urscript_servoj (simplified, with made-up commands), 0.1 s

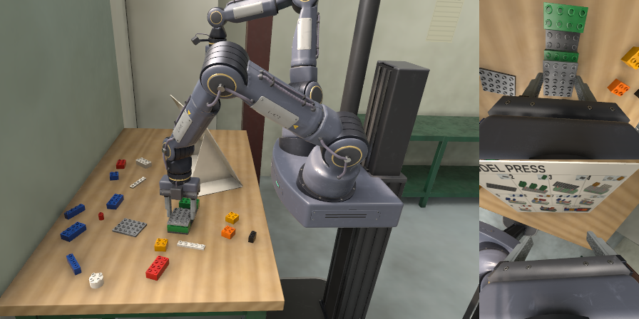R joints -37 1 -51 99 -19 75 -38, 367 -367 1161, 0 0 -100, 48 -88 1, 110. L joints -4 60 10 96 -49 39 -47, 473 82 843, 0 0 -100, -98 17 0, 63. Torso joints 591. Base. Camera 378 935 1439, -8 -90 -43, -100 7 4
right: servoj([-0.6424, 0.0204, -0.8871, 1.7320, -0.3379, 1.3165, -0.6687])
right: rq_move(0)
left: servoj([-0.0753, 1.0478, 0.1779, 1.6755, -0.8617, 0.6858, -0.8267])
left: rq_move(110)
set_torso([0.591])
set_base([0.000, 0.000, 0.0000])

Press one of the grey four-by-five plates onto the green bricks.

left: servoj([-0.0719, 1.0476, 0.1784, 1.6768, -0.8616, 0.6829, -0.8289])
left: rq_move(133)
set_base([0.000, 0.000, 0.0004])
